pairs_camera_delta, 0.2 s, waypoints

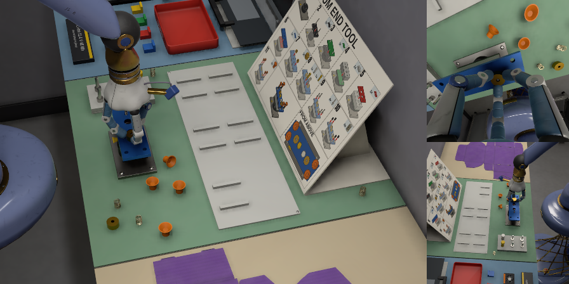R -168 -19 1466, 1 73 69, -59 56 -59, 19, tips 0 -17 146, 15 8 146, -15 9 146. Base. Camera 1092, 0 -73 -69

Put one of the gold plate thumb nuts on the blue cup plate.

position x=-1 y=+0 z=+0 rotation rx=+0.1 ry=-19.8 rz=-18.3 grip=+3 thumb thumb_x=+0 thumb_y=-3 thumb_z=+0 index index_x=+2 index_y=+1 index_z=+0 middle middle_x=-2 middle_y=+1 middle_z=+0 | base forward=+0 left=+0 turn_left=+0.0
